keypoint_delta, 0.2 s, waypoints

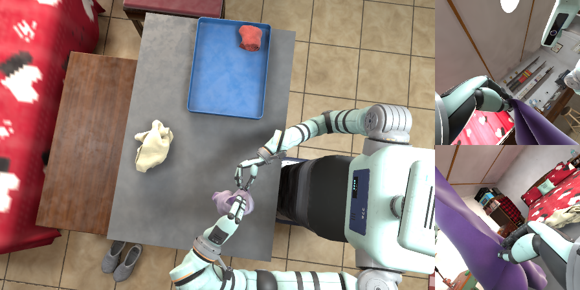R 86 996 -23, -20 0 -98, -98 0 20, 2, tips 13 31 105, 18 45 106, 3 45 106. L 54 702 -50, 44 57 70, -31 82 -48, 0, tips 10 -39 104, 18 -37 104, 3 -39 106. Base. Camera 2034, 0 99 12, 100 0 0

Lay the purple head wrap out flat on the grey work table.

R497499500496501501505501500t500505500i500493498m500494499 L500500500500500500500500500t507471484i496518489m501511493 B500500500
